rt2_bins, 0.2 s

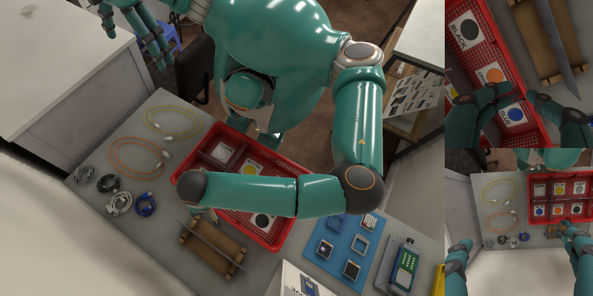R 339 -148 1313, 1 0 -100, 0 100 0, 126, tips 0 -75 146, 12 74 147, -12 74 147. L 459 92 933, -9 6 -99, 88 -46 -11, 19, tips 0 18 145, 12 -17 146, -12 -17 147. Base. Camera 558 209 1620, -37 -26 -89, -56 83 -1

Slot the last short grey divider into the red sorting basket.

0 128 128 128 128 128 128 0 128 128 128 128 128 128 128 128 128 160 136 128 127 128 177 216 128 128 128 128 128 128 128 128 128 128 128 128
